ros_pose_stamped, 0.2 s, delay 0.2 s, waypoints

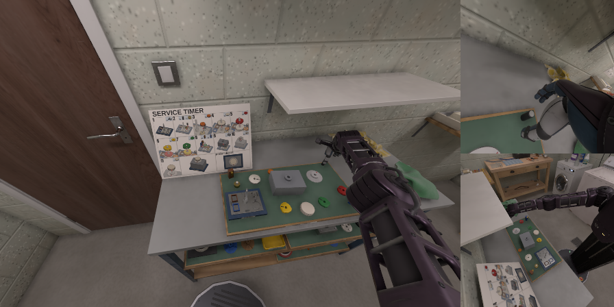R 714 -299 63, 0 0 -100, 93 -36 0, 57, tips 12 6 105, 19 75 106, 5 76 105, -8 34 56, -18 32 50. Base. Camera 131 16 573, 69 17 -70, 23 -97 0
pose: {position: {x: 0.7143, y: -0.2986, z: 0.0631}, orientation: {x: -0.825, y: -0.565, z: 0.000, w: 0.001}}
gripper: {position: 0.0571}
thumb: {thumb_x: 0.0124, thumb_y: 0.0058, thumb_z: 0.1046}
index: {index_x: 0.0194, index_y: 0.0753, index_z: 0.1056}
middle: {middle_x: 0.0053, middle_y: 0.0757, middle_z: 0.1051}
ring: {ring_x: -0.0084, ring_y: 0.0337, ring_z: 0.0557}
little: {little_x: -0.0182, little_y: 0.0324, little_z: 0.0500}
base: {forward: 0.0000, left: 0.0000, turn_left: 0.000}

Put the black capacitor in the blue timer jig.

pose: {position: {x: 0.7139, y: -0.3002, z: 0.0549}, orientation: {x: -0.825, y: -0.565, z: 0.000, w: 0.001}}
gripper: {position: 0.0335}
thumb: {thumb_x: 0.0123, thumb_y: 0.0155, thumb_z: 0.1046}
index: {index_x: 0.0194, index_y: 0.0637, index_z: 0.1056}
middle: {middle_x: 0.0053, middle_y: 0.0632, middle_z: 0.1052}
ring: {ring_x: -0.0084, ring_y: 0.0337, ring_z: 0.0560}
little: {little_x: -0.0180, little_y: 0.0324, little_z: 0.0498}
base: {forward: 0.0000, left: 0.0002, turn_left: 0.000}
